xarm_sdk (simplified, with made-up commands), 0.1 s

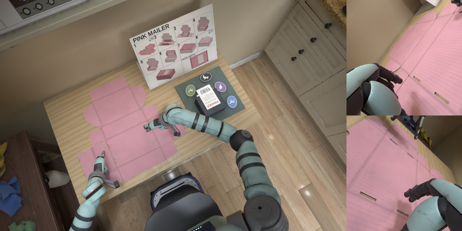R 494 -78 916, -2 -3 -100, 35 94 -4, 81, tips 13 -10 103, 18 89 104, 4 90 105. L 453 208 926, 13 -2 -99, -97 22 -13, 61, tips 13 11 103, 12 -89 104, 5 -37 63. Base. Camera 262 -54 1940, 24 -12 -96, -45 -89 0
right.set_servo_cartesian([494.1, -77.7, 916.0, -177.9, -0.2, 159.7])
right.set_gripper_position(850)
right.move_thumb(13.2, -10.4, 103.3)
right.move_index(17.8, 89.1, 104.2)
right.move_middle(3.5, 90.2, 105.3)
left.set_servo_cartesian([453.3, 207.9, 926.1, -172.4, 0.4, -102.9])
left.set_gripper_position(645)
left.move_thumb(12.7, 10.8, 103.1)
left.move_index(12.5, -88.9, 103.8)
left.move_middle(5.0, -36.9, 62.5)
base.move(0.0, 0.0, 0.0)

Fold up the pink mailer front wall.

right.set_servo_cartesian([508.2, -113.6, 918.5, -176.4, -0.4, 157.8])
right.move_thumb(13.0, -10.3, 103.3)
right.move_index(17.8, 89.0, 104.3)
right.move_middle(3.5, 90.5, 105.3)
left.set_servo_cartesian([471.4, 241.3, 922.8, -176.4, -0.1, -105.9])
left.set_gripper_position(640)
left.move_thumb(12.7, 10.9, 103.3)
left.move_index(12.5, -88.9, 104.0)
left.move_middle(5.0, -37.0, 62.5)
